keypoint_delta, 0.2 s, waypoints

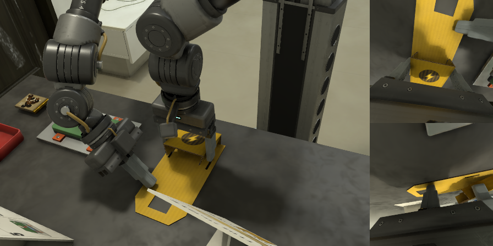R -127 552 446, 58 76 -29, 44 0 90, 0. L -45 532 511, 1 100 2, -89 -1 46, 90. Base. Camera 570, -7 67 74, 100 10 0

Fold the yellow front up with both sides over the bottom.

R502507500497504503496504503 L500504500505500498497500502 B500500501
